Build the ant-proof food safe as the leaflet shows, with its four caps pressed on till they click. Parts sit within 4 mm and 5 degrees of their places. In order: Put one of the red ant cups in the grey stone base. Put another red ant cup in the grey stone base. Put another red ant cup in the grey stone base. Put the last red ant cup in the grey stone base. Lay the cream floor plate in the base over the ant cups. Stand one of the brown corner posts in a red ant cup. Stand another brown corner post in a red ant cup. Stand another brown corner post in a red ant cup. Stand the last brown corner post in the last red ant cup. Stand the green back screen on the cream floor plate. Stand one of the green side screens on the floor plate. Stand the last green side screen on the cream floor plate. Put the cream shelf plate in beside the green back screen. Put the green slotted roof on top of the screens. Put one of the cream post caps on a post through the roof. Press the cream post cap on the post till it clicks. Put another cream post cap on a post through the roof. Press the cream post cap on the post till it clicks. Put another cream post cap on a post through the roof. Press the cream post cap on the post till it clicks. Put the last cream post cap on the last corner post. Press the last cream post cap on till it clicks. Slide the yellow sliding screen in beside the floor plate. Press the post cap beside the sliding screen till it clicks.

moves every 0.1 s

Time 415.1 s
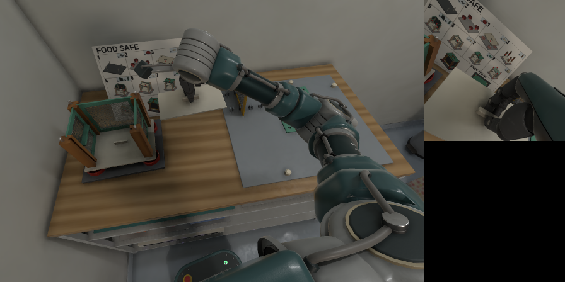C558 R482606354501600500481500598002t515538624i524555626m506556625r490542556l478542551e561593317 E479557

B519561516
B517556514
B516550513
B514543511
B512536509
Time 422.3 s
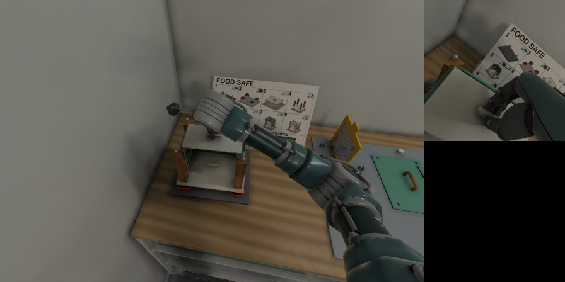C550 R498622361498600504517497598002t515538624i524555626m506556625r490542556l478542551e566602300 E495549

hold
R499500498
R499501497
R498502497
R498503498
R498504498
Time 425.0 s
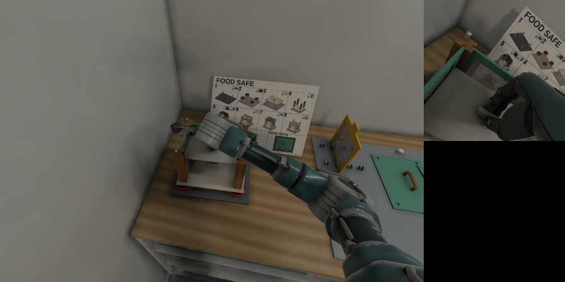C550 R498638361498600504517497598002t515538624i524555626m506556625r490542556l478542551e566608295 E495549

R500510498
R499508499
R499506499
R499505499
R499504499
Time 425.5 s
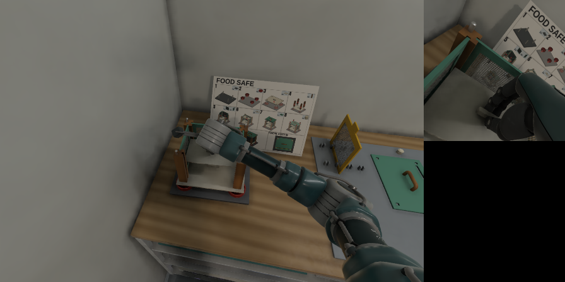C550 R498642361498600503517497598002t515538624i524555626m506556625r490542556l478542551e566610293 E495549

hold
hold
R499501498
R498501498
hold
R498501498t502524490m499488494
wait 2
Rt501513496i499493498m500494497
Rt501500500i501500500m501500500
Rt500499500i500501500m501501500
Rt500499500i499502500m500502500
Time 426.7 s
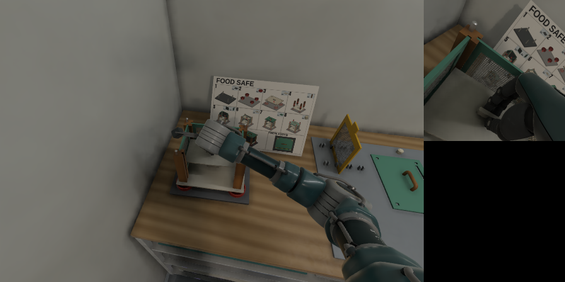C550 R498643361498600504518497598005t514537625i524556626m506557625r490542556l478542551e566610294 E495549

Rt500498500i499502500m500502500
Rt500497500i500502500m500502500
Rt501493500i500506499m500506500r500500503l501498502
Rt501492500i500505499m500504500r500499504l501498503
Rt501492500r500498507l500498505
Rt501493500i500501500l500499504
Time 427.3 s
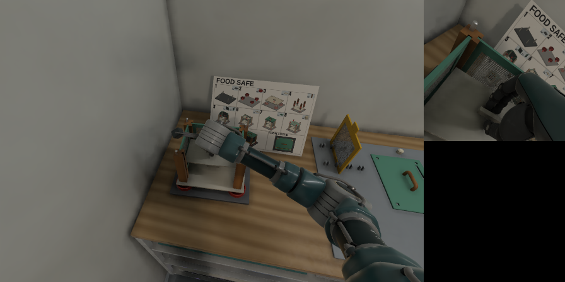C550 R498643361498600504517497598017t515531624i523563625m506563625r490541560l479540554e566610293 E495549

Rr500500504
Rr500500502l500500502
Rt500498501r500500502
Rt500499501l500500502
Rr500500502
R499497498t500500501
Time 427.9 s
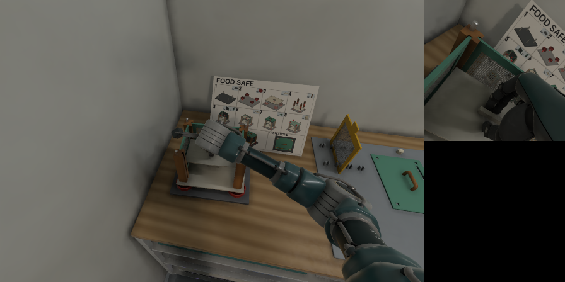C550 R498643361498600503517497598019t515529624i523563625m506563625r490541566l478539559e566610294 E495549

R499492498e502495504
R499485498t500501500
R500479499t500502500
R499477499
R499478499
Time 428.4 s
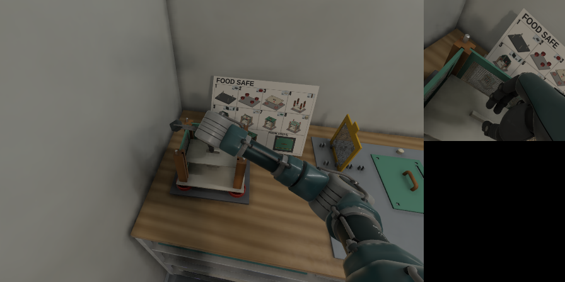C550 R498636361498600504518497598018t516530625i523563625m506563625r490541566l478539559e566607296 E495549

R499479499
R500479499
R500479499501500500500
R499479499
R499479499
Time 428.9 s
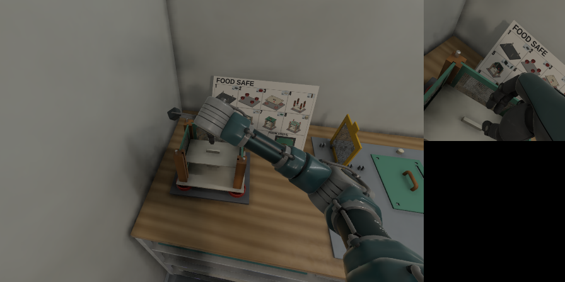C550 R498625361498600504517496598018t516530625i523563625m506563625r490541566l478539559e566604298 E495549

R498478499
R501479499500499499500e501489507
R504483497500497499500
R510488495500494499500i500501500m500501500
R516491494499490500500
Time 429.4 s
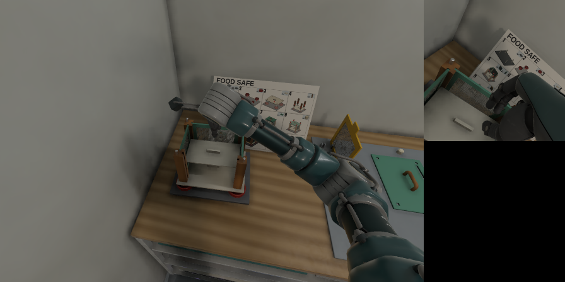C550 R500616360499600504513496599018t516530625i523563625m506563625r490541566l478539559e568600300 E495549

R520491493499488500500t499499500
R521492492500487500500
R520492492500486499500t500498500i500501500m500501500
R520493492499486499500
R520494491499486499500i500502500m500502500
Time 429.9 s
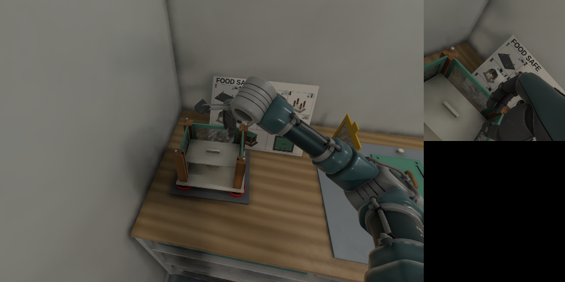C550 R512612356499600503488497599021t515528625i523565625m506565625r490541566l478539559e581597294 E495549

R521495491500487499500i500501500
R521494491500487500500t500499500i500501500
R521494492499487500500i500501500
R520494491499486499500t500498500m500501500e526486482
R520494491499486499500i500501500
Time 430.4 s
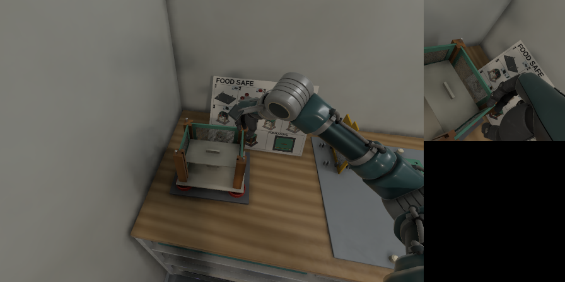C550 R522610353499600502467498594024t515527625i523566625m506566625r490541566l478539559e594592286 E495549

R520492491500487500500i500501500m500502500
R519492492500487500500i500501500
R517493493500488499500t500499500i500501500
R514495495499490499500
R509497496499493500500
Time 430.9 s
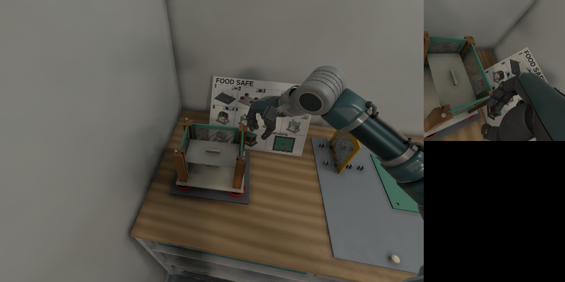C550 R531607350500600501447499585027t515526625i524568625m506568625r490541566l478539559e603586278 E495549

R506497496499495500500
R503498497
hold
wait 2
B500499500
B499496500
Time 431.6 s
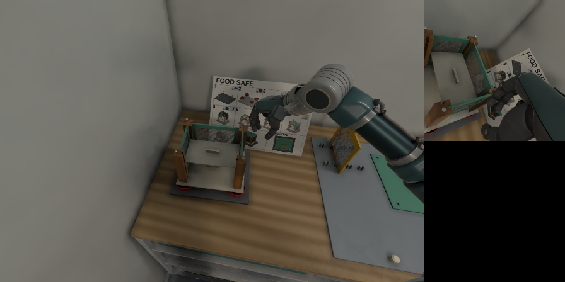C550 R533606349500600500444500583027t515526625i524568625m506568625r490541566l478539559e605585277 E495549

B498491499
B496486499
B495481499
B494477499
B493472498
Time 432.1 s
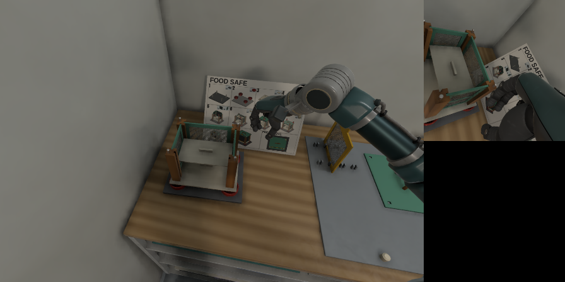C550 R534606349500600500444500583027t515526625i524568625m506568625r490541566l478539559e607585276 E495549

B492468497
B491464497
B490461497
B489458498
R499499498 B489455497
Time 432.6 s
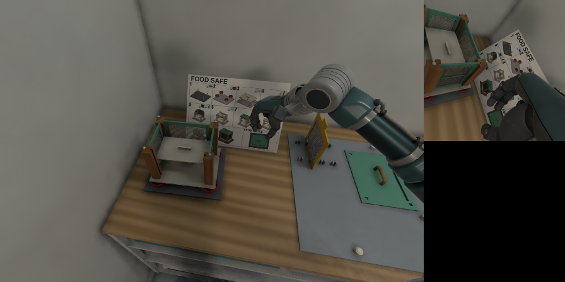C550 R534606349500600500444500583027t515526625i524568625m506568625r490541566l478539559e607585276 E495549

B488453497
B488450497
B487448497
B486446496
B486446496
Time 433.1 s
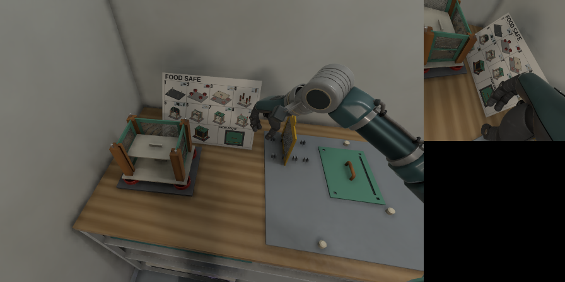C550 R533606349500600500444500583027t515526625i524568625m506568625r490541566l478539559e605585276 E495549

B486445496
B486445497
B486445497
B486446497
B487447496
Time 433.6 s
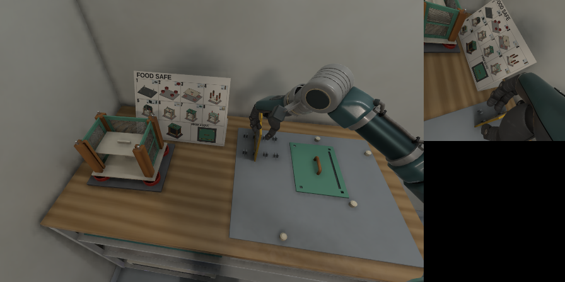C550 R533606349500600500444500583027t515526625i524568625m506568625r490541566l478539559e604585277 E495549

B487449496
B488451496
B488453497
B489455497
B489459497
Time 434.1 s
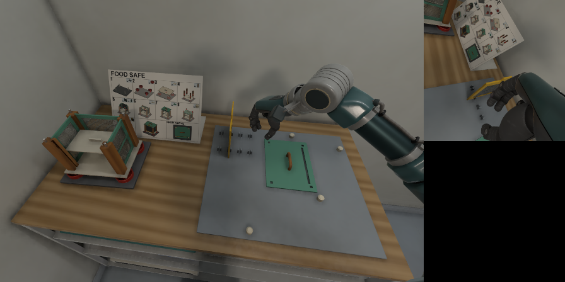C550 R533606349500600500444500583027t515526625i524568625m506568625r490541566l478539559e604585277 E495549

B490462497
B491466498
B493470499
B494474499
B495478498
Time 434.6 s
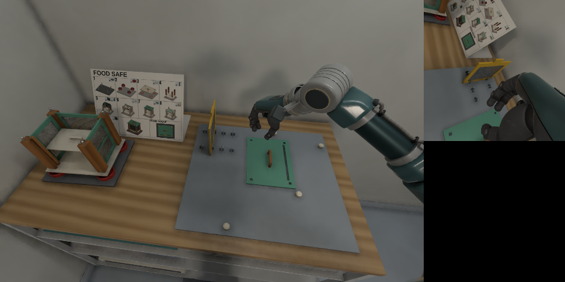C550 R533606349500600500444500583027t515526625i524568625m506568625r490541566l478539559e604585277 E495549

B495483498
B496488499
B498492500
hold
hold
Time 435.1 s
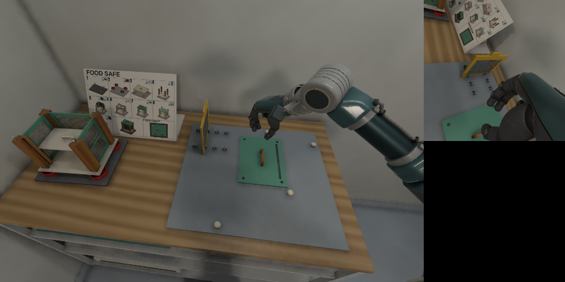C550 R533606349500600500444500583027t515526625i524568625m506568625r490541566l478539559e604585277 E495549

hold
hold
hold
hold
hold
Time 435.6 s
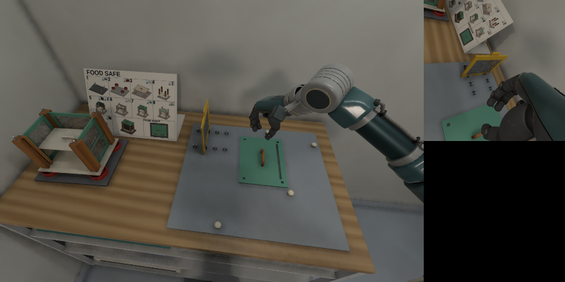C550 R533606349500600500444500583027t515526625i524568625m506568625r490541566l478539559e605585277 E495549

hold
hold
E490502
E467506
E441510
E428513
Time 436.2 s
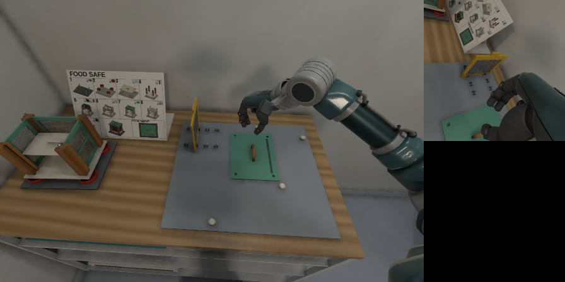C551 R521606352500600500436500577027t515526625i524568625m506568625r490541566l478539559e599585287 E490550

E438511
hold
hold
hold
hold
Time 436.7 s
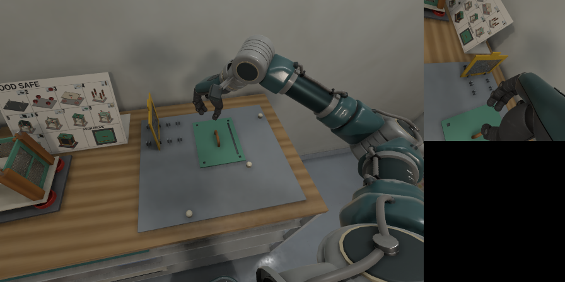C553 R495605355500600500421500561027t515526625i524568625m506568625r490541566l478539559e585584308 E477552

hold
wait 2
R501504501500498500500
R502509505500495500500
R503516510500491500500
R502521513500488500500
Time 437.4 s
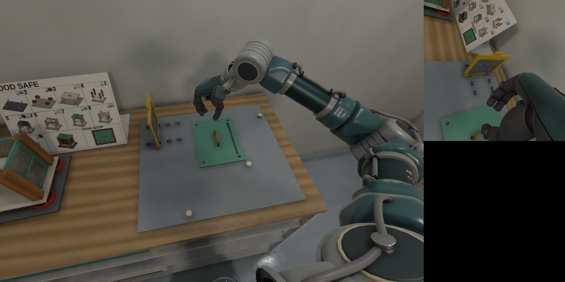C553 R495607357500600500418500557027t515526625i524568625m506568625r490541566l478539559e585585308 E477552

R503527516500486500500
R503530518500485500500m500499500
R504531519501484500500
R504531518501484500500t500501500i500499500
R505530519501484500500
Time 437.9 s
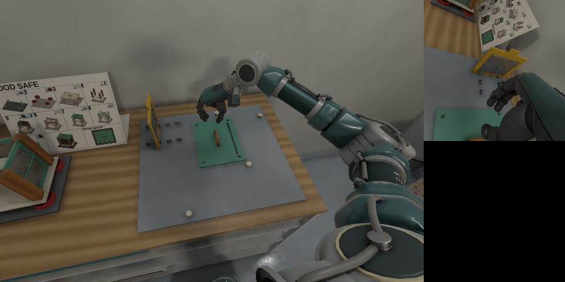C553 R497622366500600500406500534027t515526625i524568625m506567625r490541566l478539559e581589308 E477552

R505529520500484500500
R505528520500484500500
R505529519501484500500
R505529520501484500500
R505528521501484500500
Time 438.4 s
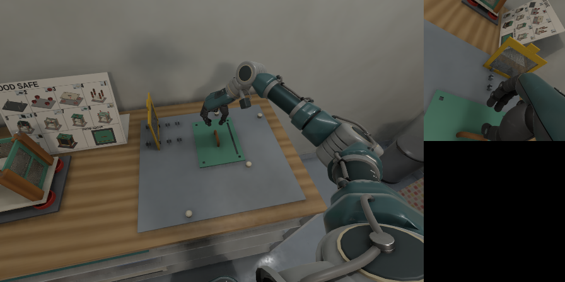C553 R500639378500600500400500504025t515527625i523567625m506567625r490541566l478539559e570594313 E477552

R504526519500485499500
R503524516501487499500t500501500m500499500
R502520511501489500500
R502516507501492500500
R501515503
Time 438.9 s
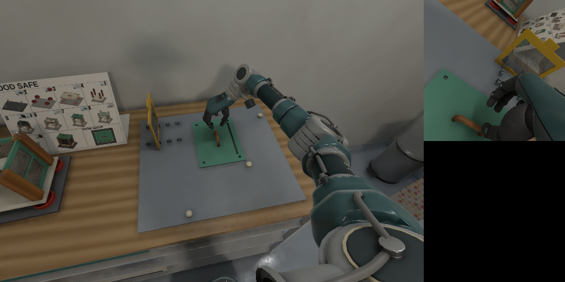C553 R502651386499600500402499483024t515527625i523567625m506566625r490541566l478539559e556595318 E477552

R500516500
R500516498
R499515498
R499515498
R500515498
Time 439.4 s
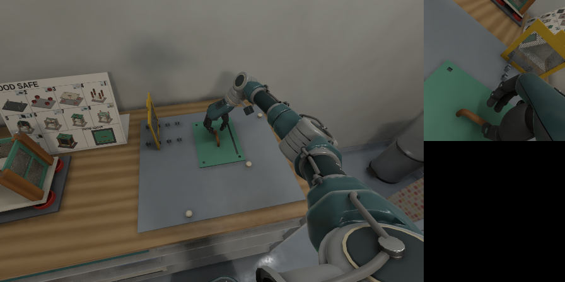C553 R502659386500600500402500482024t515527625i523567625m506566625r490541566l478539559e552597318 E477552

R500513498500499500500
R500510498
hold
R500501498
hold
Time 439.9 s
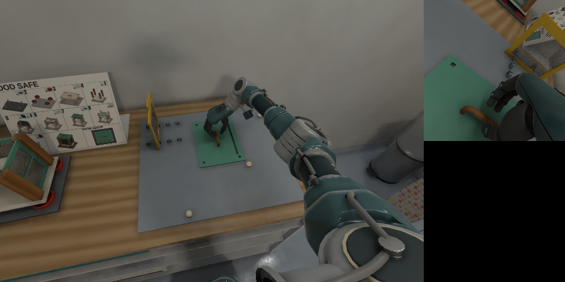C553 R502664386500600500402500481024t515527625i523567625m506566625r490541566l478539559e549598318 E477552

hold
hold
hold
R499498497
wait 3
R499501498
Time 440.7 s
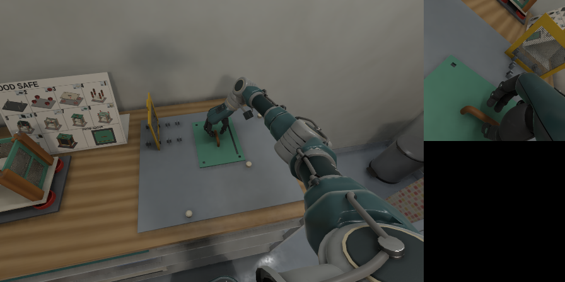C553 R502664386500600500402500481024t515527625i523567625m506566625r490541566l478539559e550598318 E477552

R499504497
R499506496
R500507496
R500507497
R499506498
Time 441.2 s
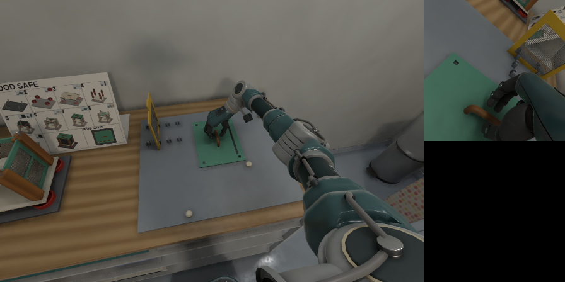C553 R502667385500600500402500481024t515527625i523567625m506566625r490541566l478539559e548599318 E477552

R499504499
R500502499
hold
hold
hold
Rt500506500i500495500m500495500
